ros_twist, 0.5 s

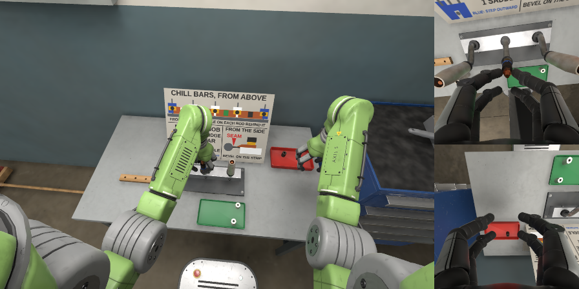R 473 -288 1024, 0 0 -100, -1 100 0, 40, tips 18 -28 147, 18 28 147, -18 28 146, -18 -28 146. L 458 96 981, 0 0 -100, -15 -99 0, 14, tips 19 15 146, 18 -14 145, -18 -15 146, -18 16 145. Base. Head 5 55. Camera 105 6 1633, 57 5 -82, 9 -100 0

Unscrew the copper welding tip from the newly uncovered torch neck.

right_twist: {linear: {x: 0.000, y: 0.000, z: 0.000}, angular: {x: 0.00, y: 0.00, z: 0.00}}
right_gripper: {position: 0.040}
right_thumb: {thumb_x: 0.000, thumb_y: 0.000, thumb_z: 0.000}
right_index: {index_x: 0.000, index_y: 0.000, index_z: 0.000}
right_middle: {middle_x: 0.000, middle_y: 0.000, middle_z: 0.000}
right_ring: {ring_x: 0.000, ring_y: 0.000, ring_z: 0.000}
left_twist: {linear: {x: -0.001, y: 0.000, z: 0.000}, angular: {x: 0.00, y: 0.00, z: 0.00}}
left_gripper: {position: 0.000}
left_thumb: {thumb_x: 0.000, thumb_y: -0.022, thumb_z: -0.007}
left_index: {index_x: 0.000, index_y: 0.031, index_z: -0.010}
left_middle: {middle_x: 0.000, middle_y: 0.026, middle_z: -0.011}
left_ring: {ring_x: 0.000, ring_y: -0.027, ring_z: -0.009}
cmd_vel: {linear: {x: 0.000, y: 0.000}, angular: {z: 0.000}}
head: {pan: 0.00, tilt: 0.00}
